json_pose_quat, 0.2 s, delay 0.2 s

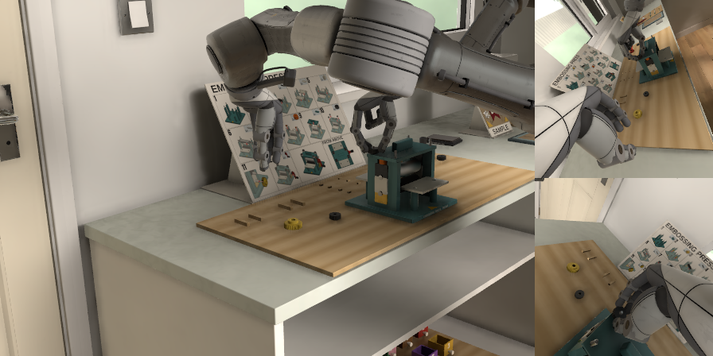R 586 71 913, -1 0 -100, 94 34 -1, 15, tips 16 35 134, 26 67 135, 6 65 135, -11 47 60. L 567 403 958, 0 0 -100, -50 87 0, 29, tips 15 -28 134, 25 -74 135, 7 -74 135, -12 -74 131. Base. Camera -282 1229 1281, 69 -67 -29, -70 -71 -3
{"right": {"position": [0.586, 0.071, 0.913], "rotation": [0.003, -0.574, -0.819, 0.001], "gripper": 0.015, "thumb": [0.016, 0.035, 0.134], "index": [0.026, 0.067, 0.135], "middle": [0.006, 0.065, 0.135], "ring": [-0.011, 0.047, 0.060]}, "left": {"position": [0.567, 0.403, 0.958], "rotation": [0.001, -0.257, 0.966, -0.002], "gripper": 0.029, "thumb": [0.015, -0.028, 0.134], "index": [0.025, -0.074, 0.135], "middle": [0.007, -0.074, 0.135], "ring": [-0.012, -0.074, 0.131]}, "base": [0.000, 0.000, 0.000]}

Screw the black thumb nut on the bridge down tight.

{"right": {"position": [0.585, 0.072, 0.914], "rotation": [-0.001, -0.842, -0.539, 0.003], "gripper": 0.000, "thumb": [0.015, 0.051, 0.128], "index": [0.024, 0.057, 0.132], "middle": [0.006, 0.060, 0.132]}, "left": {"rotation": [0.000, -0.257, 0.967, -0.002], "thumb": [0.015, -0.029, 0.134], "middle": [0.007, -0.075, 0.135]}}
